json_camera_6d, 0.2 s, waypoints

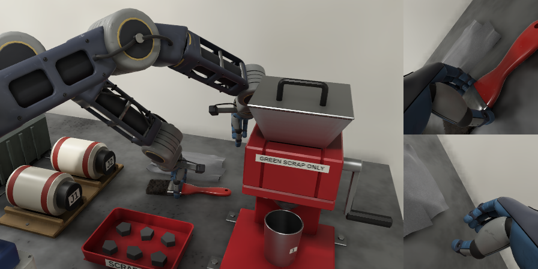R 96 11 1004, 0 89 45, -1 -45 89, 32, tips 12 17 104, 18 61 105, 4 62 105, -10 62 102. L -60 140 986, -1 89 45, -15 45 -88, 46, tips 13 -7 105, 18 -66 105, 4 -66 105, -11 -66 102. Camera 580, 1 -89 -45
{"right": {"position": [0.096, 0.011, 1.004], "rotation": [-1.000, 0.000, -0.010, -0.009, -0.448, 0.894], "gripper": 0.032, "thumb": [0.012, 0.017, 0.104], "index": [0.018, 0.061, 0.105], "middle": [0.004, 0.062, 0.105], "ring": [-0.010, 0.062, 0.102]}, "left": {"position": [-0.060, 0.140, 0.986], "rotation": [0.989, 0.076, -0.127, -0.148, 0.446, -0.883], "gripper": 0.046, "thumb": [0.013, -0.007, 0.105], "index": [0.018, -0.066, 0.105], "middle": [0.004, -0.066, 0.105], "ring": [-0.011, -0.066, 0.102]}}

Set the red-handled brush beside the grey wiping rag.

{"right": {"position": [0.096, 0.011, 1.005], "rotation": [-1.000, -0.001, -0.017, -0.015, -0.450, 0.893], "gripper": 0.032, "thumb": [0.012, 0.017, 0.104], "index": [0.018, 0.061, 0.105], "middle": [0.004, 0.062, 0.105], "ring": [-0.010, 0.062, 0.102]}, "left": {"position": [-0.060, 0.141, 0.986], "rotation": [0.988, 0.079, -0.134, -0.155, 0.450, -0.880], "gripper": 0.050, "thumb": [0.013, -0.004, 0.105], "index": [0.018, -0.069, 0.105], "middle": [0.004, -0.070, 0.105], "ring": [-0.011, -0.070, 0.102]}}
